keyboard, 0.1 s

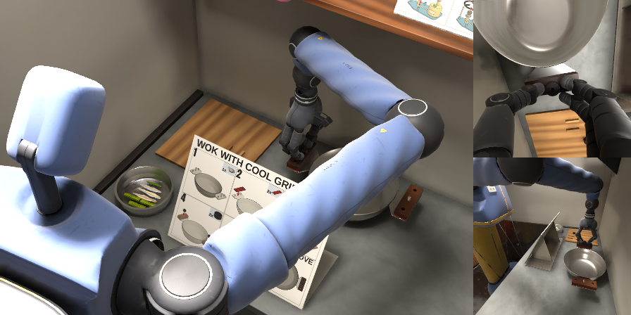R 163 1428 1374, 0 100 -1, -72 -1 -69, 28, tips 0 -26 177, 15 24 178, -15 24 178. Base. Camera 1549, -1 73 68, 100 1 0

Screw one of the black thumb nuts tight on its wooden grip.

> x6 thumb 0 5 0 index 0 -4 0 middle 0 -4 0
